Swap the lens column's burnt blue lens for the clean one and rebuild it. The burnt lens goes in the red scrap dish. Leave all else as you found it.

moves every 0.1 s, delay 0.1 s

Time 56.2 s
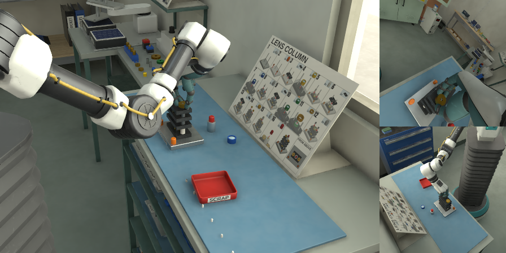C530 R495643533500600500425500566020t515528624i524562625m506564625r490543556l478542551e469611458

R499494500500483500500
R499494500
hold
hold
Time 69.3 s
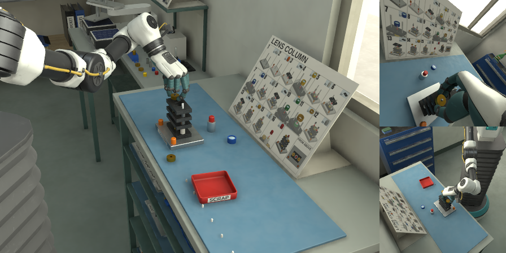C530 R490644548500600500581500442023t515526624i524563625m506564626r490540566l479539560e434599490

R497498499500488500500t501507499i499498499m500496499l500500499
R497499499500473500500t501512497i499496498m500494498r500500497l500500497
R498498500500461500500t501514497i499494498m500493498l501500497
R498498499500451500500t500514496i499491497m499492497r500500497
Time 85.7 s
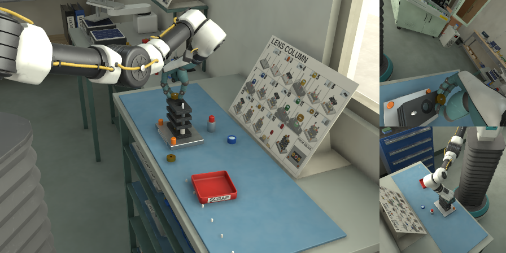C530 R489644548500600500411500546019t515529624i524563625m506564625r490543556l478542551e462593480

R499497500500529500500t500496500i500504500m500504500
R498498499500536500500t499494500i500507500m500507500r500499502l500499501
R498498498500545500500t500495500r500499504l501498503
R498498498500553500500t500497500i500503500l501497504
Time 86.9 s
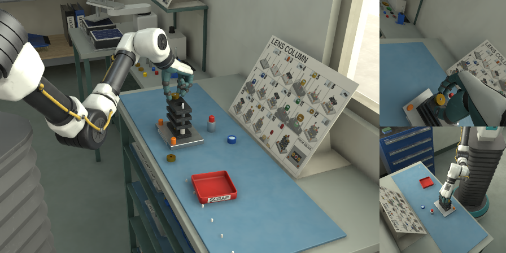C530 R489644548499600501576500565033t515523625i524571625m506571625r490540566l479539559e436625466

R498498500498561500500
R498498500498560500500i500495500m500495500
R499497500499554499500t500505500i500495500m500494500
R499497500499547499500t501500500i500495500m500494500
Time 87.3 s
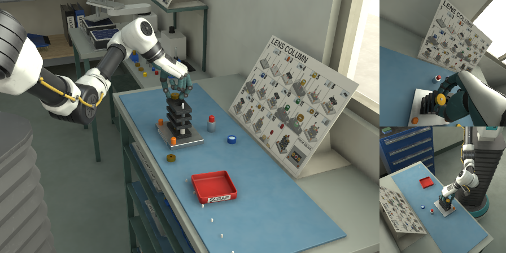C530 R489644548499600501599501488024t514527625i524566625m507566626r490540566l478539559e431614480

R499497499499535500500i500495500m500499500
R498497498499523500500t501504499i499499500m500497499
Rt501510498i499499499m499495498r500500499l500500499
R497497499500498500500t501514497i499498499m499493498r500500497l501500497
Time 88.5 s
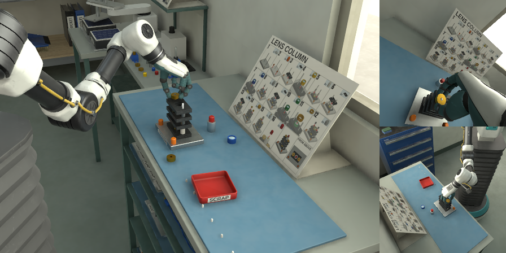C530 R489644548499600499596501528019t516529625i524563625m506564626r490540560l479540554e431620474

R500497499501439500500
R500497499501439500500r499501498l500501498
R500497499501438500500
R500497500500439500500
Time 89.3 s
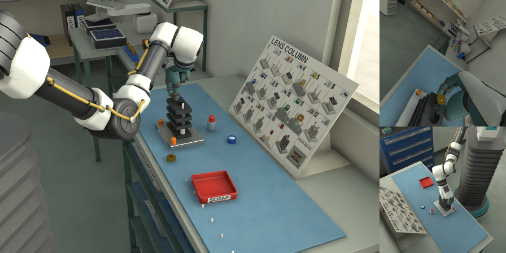C530 R489644548501600499462501593019t515529625i524563625m506564626r490543556l478542551e458616464

R501497500500460501500
R500497500500467500500
R499497501500476501500t496512496
R499497501500487501500t497508497i499496499m500496498
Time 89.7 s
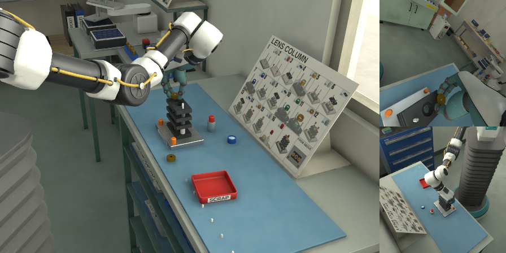C530 R489644548501600500420501561019t515529625i524563625m506564626r490543556l478542551e462600476

R499497500500498500500t499502500i500499500m500499500
R499497500500509500500t500499500i500502500m500502500
R499497500500521500500t500497500i500504500m500504500
R499498500500531500500t500493500i500507500m500507500r500499501l500500501
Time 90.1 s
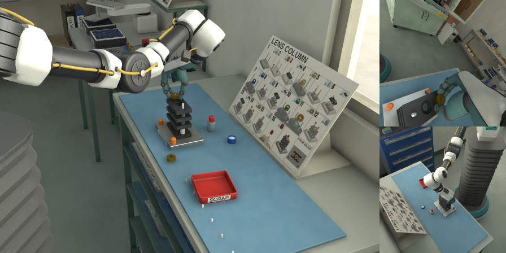C530 R489643548500600500414500550021t515528625i524564626m506565626r490543556l478542551e462596478

R498498498500538500500t500493500i500507500m500506500r500498504l500499504
R498498498500546500500t500496500i500504500r500499503l500499503
R498498499500554500500i500501500r500498506l501498505
R497498500501559500500t500501500r500500504l500499503
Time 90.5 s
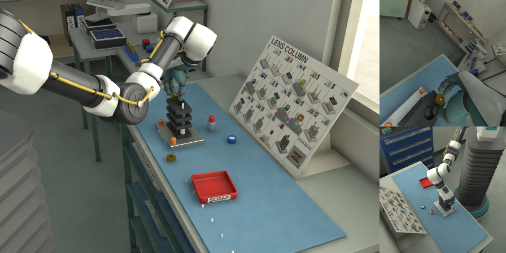C530 R490643548501600499449501586035t515521625i524572625m506571626r490542559l478541554e460612466

R498498500501561500500r500500504l500500503
R498498500500560500500r500500502l500500502
R498498500500561500500r500500502
R498498500499561499500m500499499l501500501
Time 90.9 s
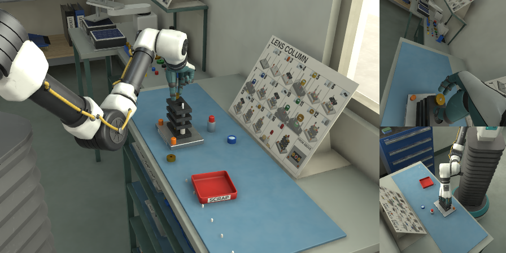C530 R489643548499600500527500596034t515522625i524571625m506572626r490541564l478540557e447624461

R499499500499561499500r500500502l501500501
R499498500499561499500r500499501
R498498500499561499500r500499501
R498498500499561499500l500499501
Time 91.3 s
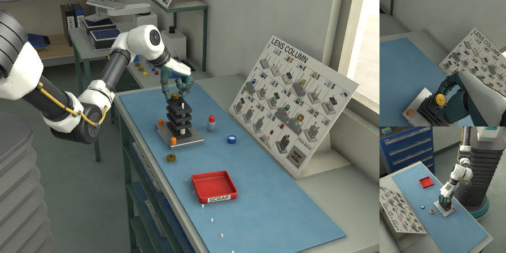C530 R490643548499600501590501544034t515522625i524571625m506571625r490541566l479540559e433622470

R498498500499559499500t500507499i500495500m500496500
R499497500498553500500
R498497500499545500500i500494500m500496501
R499497499499533500500t500504500i500494500m500496500
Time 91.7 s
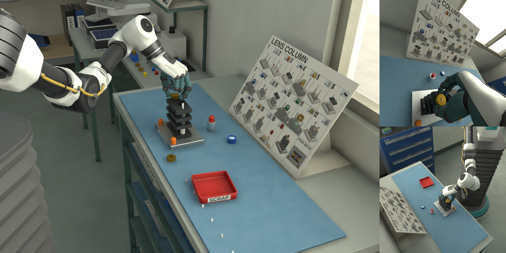C530 R489644549500600501594501467026t515527624i524568626m506568625r490540566l479539560e432609484

R499497498499520500500t500499500i500494500m500495500
R499497498500510500500t500498500i499494500m500499500
Rt500502500i499499500m500499500
Rt501508499i499498499m500498499r500500499l500501499
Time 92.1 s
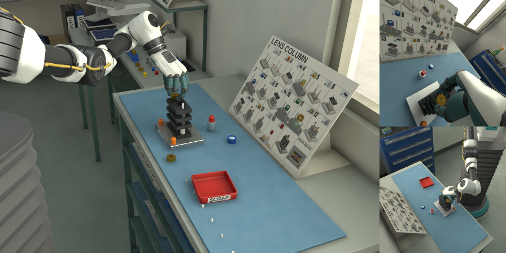C530 R490643548500600500578500438022t515526625i524562626m506565626r490540566l479539560e434597491

Rt501510498m500497498r500500497l501500497
Rt501507498m500497499
Rt501507498i499496499m500497499r500500497l501500497
Rt501508498m500496499r500500497l501500497
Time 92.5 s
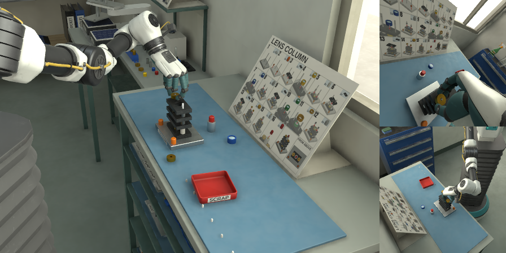C530 R489643549500600500578500437020t515529624i524563626m506565625r490540564l479539557e434596492

R498497498i499495498
Rr500500497l500500498
Rt501509498r500500497l500501498
Rt501510498i499495499
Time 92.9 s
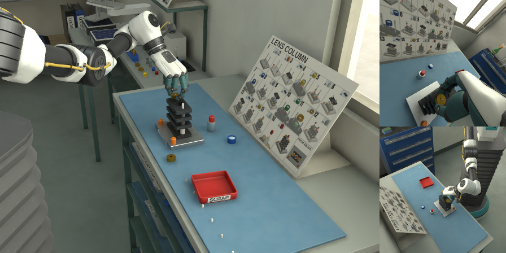C530 R489643548500600500578500437020t515528624i524563625m506564625r490540560l479539554e434597491

Rt501511497m500495498r500501498l500501498
Ri499494498
R499497498500494500500t501511497r500501498l500501499
R499497498500481500500r499501499l500501499
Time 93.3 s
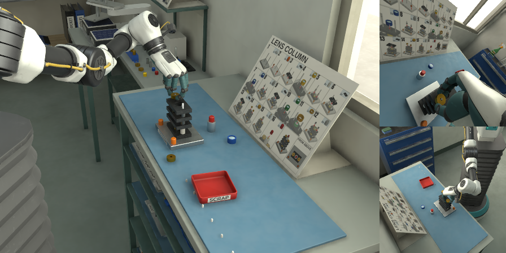C530 R489643549500600500578500437020t515529624i524563626m506564625r490541558l479540552e434597491

R498497498500469500500
R498497498500461499500
R499498499500453499500t499511497r500502499l500501500
R499498499500445500500
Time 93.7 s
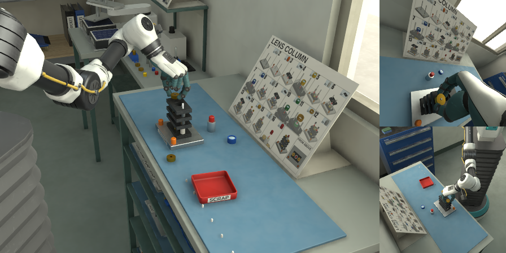C530 R489643548499600500595500469020t517529624i524563625m506564625r490541557l478541551e431609484

R499497499500440500500
R499497499501439500500
R500497499501439500500
R500497499501439500500
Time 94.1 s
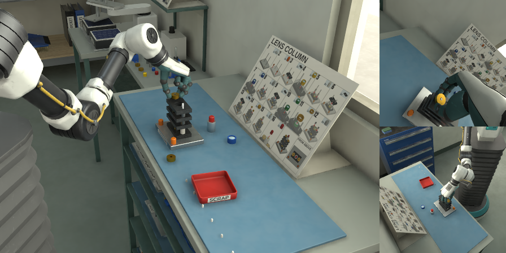C530 R489643548499600499584501555019t516529624i524563625m506564625r490543556l478542551e432622471

R499497499501439500500t497511497
R499497499501438500500
R500497499501439501500
R500497499501439501500
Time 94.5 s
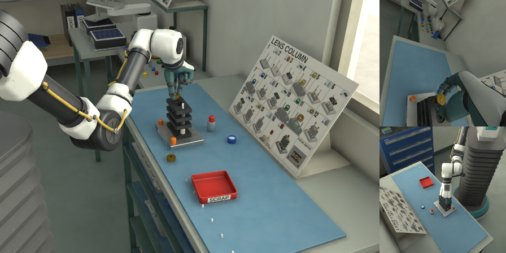C530 R489643548501600499515501599019t515529624i524563625m506564625r490543556l478542551e447624461

R500497500501440501500
R500497500501443501500
R500497500500451501500
R500497500500459501500
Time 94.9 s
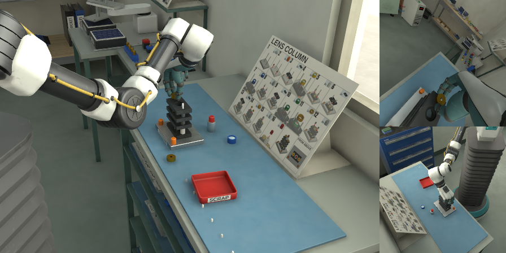C530 R489643548501600500440501580019t515529624i524563625m506564625r490543556l478542551e460612466

R499497500500466501500
R499497500500475501500
R499497500500486501500t499507498i499495499m500497499
R499497500500497500500t500502500i500499500m500499500
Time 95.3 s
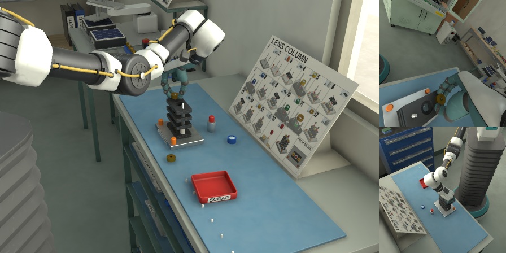C530 R489643548500600500413500549019t515529624i524563625m506564625r490543556l478542551e462597478

R499497500500507500500t500499500i500501500m500501500
R499497499500520500500t499497500i500503500m500503500
R499497499500530500500t499495500i500506500m500506500
R498498498500537500500t499495500i499506500r500500503l500500503
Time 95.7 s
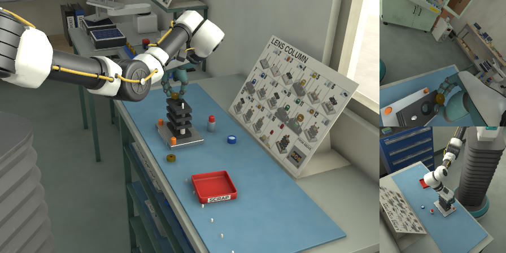C530 R490643548500600500421500561024t515527624i524566626m506566625r490543556l478542551e462599476

R498498499500545500500r500499504l501498505
R498498499500553500500r500496505l501497506
R497498500501559500500r500498505
R497498500501560500500r500500504l500500502
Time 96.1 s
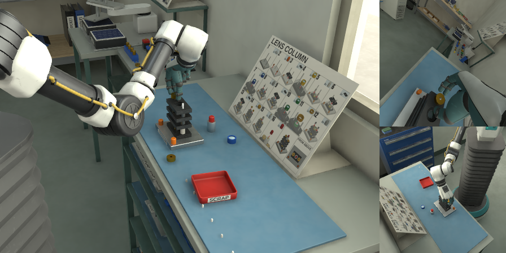C530 R490643548500600499474501597033t515523624i524571626m506571625r490540561l479540557e458616463

R498499500500561500500i500499500r500501503l500500502
R499499500500561500500r500500502
R499499500500561499500
R498499500499561499500r500499501
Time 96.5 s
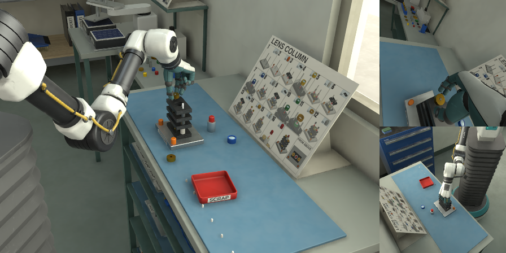C530 R490643548499600501554500584033t515522624i523571626m506571625r490541565l478539559e443625462

R498498500498561499500r500500501
R498498500499561499500t500505500i500494500m500495500r500500501
R498498500499561499500
R498498500499559499500t500505500i500494500m500495500
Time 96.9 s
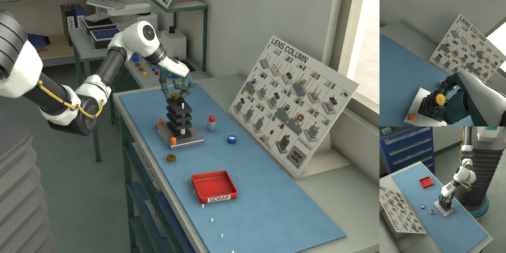C530 R489643548499600501599500517029t515525624i524568626m506568625r490540566l478539559e431620473

R499497500498554500500t500505500i500494500m500495500
R499497500499546500500t501500500i500494500m500495500
R499497499499535500500t501501499i500498499m500499499
R498497498499522500500t501506498i499498498m500497498r500500499
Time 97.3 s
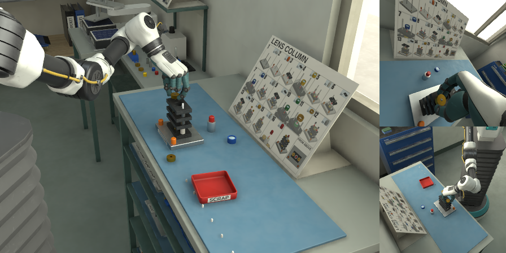C530 R490643549500600501586500449022t514526625i524562626m506564626r490540566l478539559e433604487

R497497498500508500500t501512497i499497498m500496497r500500497l501500498
R497497498500497500500t501513497i499496499m500495498
R498497499500482500500i499495499r500500497l501501497
R498497499500469500500t501511498r500500497
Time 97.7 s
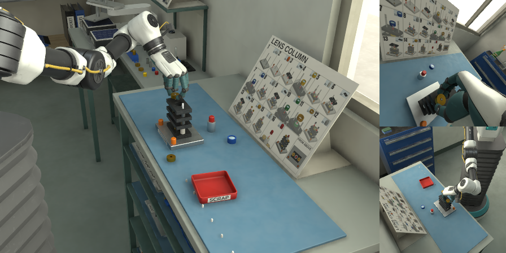C530 R489643548500600500580500440020t515528624i524563625m506564625r490540564l479539558e434599491

R499497498500458500500i499494498l500500498
R499497498500449500500r500500497l500500498
R499497499500443499500
R499497499501440499500t498510497r500501497l500501498
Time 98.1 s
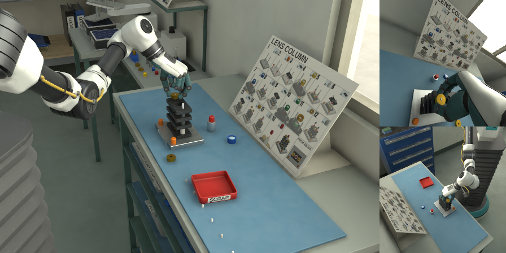C530 R489643548499600500600501499020t516529624i524563625m506564625r490540560l479540555e431614480

R499497499501439500500
R500497499501438500500r500501498l500501498
R500497499501438500500
R499497499501439500500r499501498l500501498
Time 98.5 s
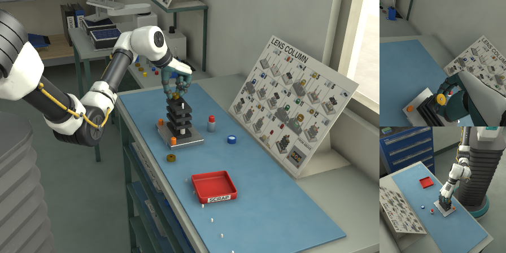C530 R489643548500600499568501574020t516529624i524563625m506564625r490541558l478541552e436624467

R500497499501438500500
R500497499501439500500
R500497499500440501500
R500497500500440501500
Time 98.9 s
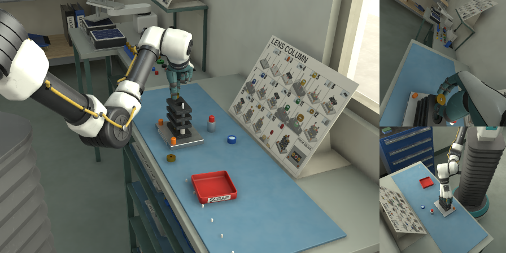C530 R489643548501600499491501600020t516529624i524563625m506564625r490542556l478542551e452622461

R500497500501444501500
R500497500501454501500
R500497499500464501500
R500497500500469501500t497510497r500501500
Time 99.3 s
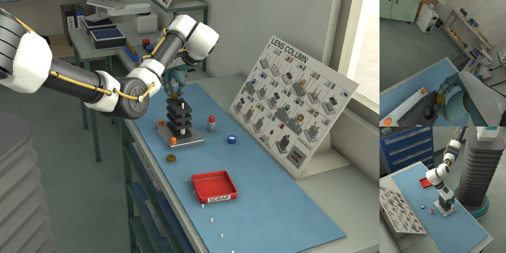C530 R489643548501600500429501570020t516529624i524563625m506564625r490542556l478542551e461608470

R499497500500473501500
R499496499500483500500
hold
hold
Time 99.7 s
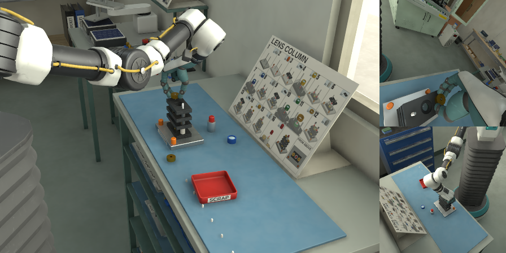C530 R489643548500600500411500545020t516529624i524563625m506564625r490543556l478542551e462594480

hold
R499497500500504500500t499504499i500497499m500498499
R499497500500510500500t500499500i500501500m500501500
R499497500500520500500t500498500i500503500m500502500
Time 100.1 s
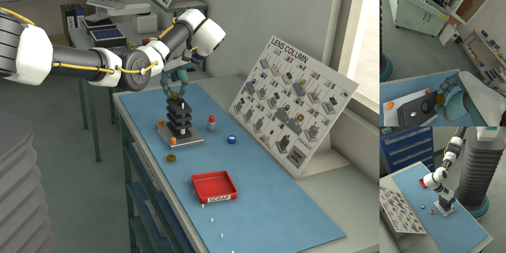C530 R489643548500600500412500548020t515528624i524563625m507564625r490543556l478542551e462594480

R499497499500529500500t500496500i500504500m500504500
R499498499500536501500t500495500i499506500m500505500r500499502l500499502
R498498498500545501500r500499504l500499503
R498498499500553500500t500498500r500497505l501498506
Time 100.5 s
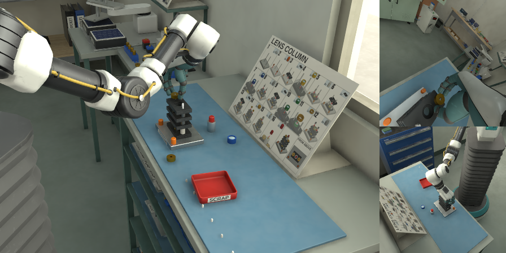C530 R490643548500600500439500579030t515524624i524569625m507569625r490542557l478541552e461607470

R497498499500558500500i500501500m500501500r500499506l500499504
R497498500501560500500l500500503
R498499500501560499500r500501503l500500502
R499499500500560499500r500500502
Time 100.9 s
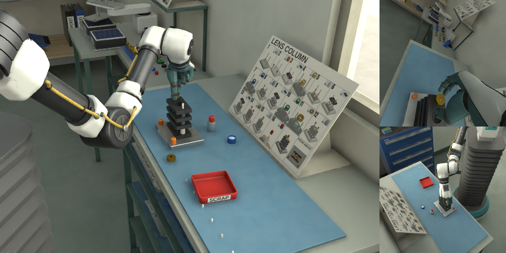C530 R489643548499600500513500599033t515523624i523571625m507571625r490540563l478540557e452622460

R499499500499562500500r500500502
R498499500499562500500l501500501
R498498500499561499500r500500501
R498497500499561499500t500504500i500495500m500495500l501499501
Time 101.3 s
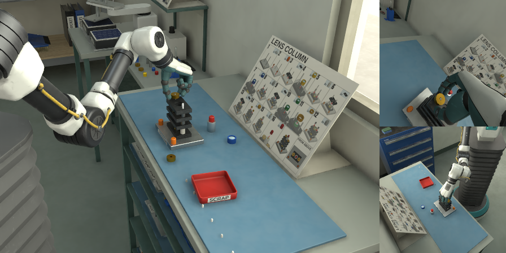C530 R489643548499600501583501557033t515523624i524571625m507571625r490541566l478540558e436624467

R498498500498561499500l500499501
R499498500498560499500t500504500i500495500m500495500
R499497500498554499500t500504500i500495500m500495500
R498497500499547500500t500499500i500495500m500495500
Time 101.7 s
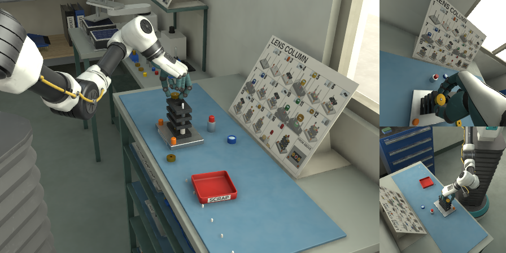C530 R490643548500600501598500478025t515526624i524566625m507565625r490540566l478539559e431614480

R498497499499535500500i500495500m499500500
R498497498500523500500t500501500i500499500m500499500
R498498498500509500500t500506499i500498499m500497498r500500499
R498498498500498500500t501510498i499497498m500495498r500500497l501500497
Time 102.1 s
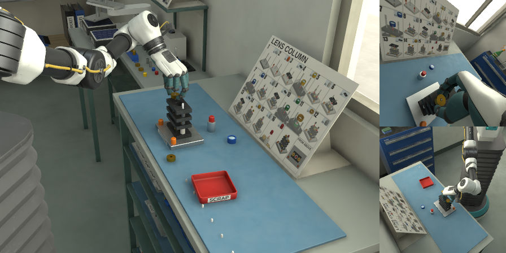C530 R490643548500600500579500439023t515526624i524563626m506565626r490540566l478539559e434598491

R498498499500484500500t501507499
R498498499500470500500t501508498i499496499r500500497
R498497498500459500500t500507498r500500497l501501497
R498498499500450500500
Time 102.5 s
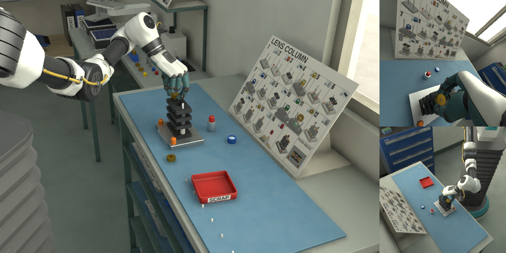C530 R489643548499600500593501463020t516528624i524563625m506564625r490540563l479539557e432605487

R499498499500444499500t498507498i499494498r500500497
R499498499500440499500t498508498m500495498r500501497l500500498
R499498498501439500500t498510498i499493498l500500498
R499498499501439500500r500501497l500500498
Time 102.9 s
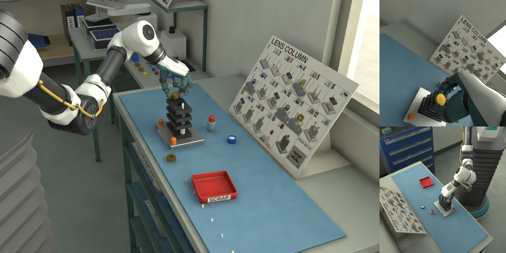C530 R489643548500600499592501538020t517528624i524563625m506563625r490541559l479540554e431620474

R499497499501439500500l500501498
R499498499500439500500r500501498
R500498499500439500500
R500498499500440501500
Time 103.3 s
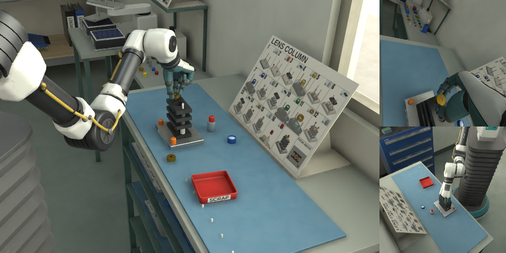C530 R489643548501600499533501594020t515528624i524562625m506563625r490542557l479541551e443625463

R500497499501440501500i499494498r499501499l500501500
R500497499501440501500
R500497499500444501500
R500497499500454501500
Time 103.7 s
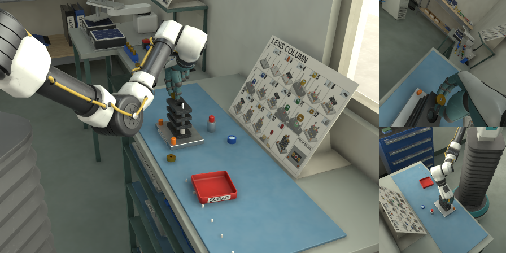C530 R489643548501600500453501589020t515528624i524562625m506563625r490543556l478542551e458616463

R500497499500464501500
R500497499500469501500
R500497499500472501500
R499495499500482501500
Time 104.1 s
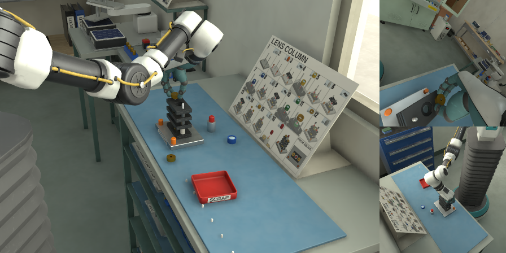C530 R489643548501600500416500555020t515528624i524562625m506563625r490543556l478542551e462601475

R499494499
hold
hold
R499496499
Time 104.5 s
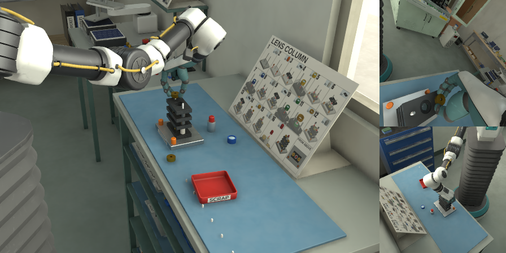C530 R489642548500600500411500545020t515528624i524562625m506564625r490543556l478542551e462594480

hold
hold
R499492499
R499486500
R498483503500504500500
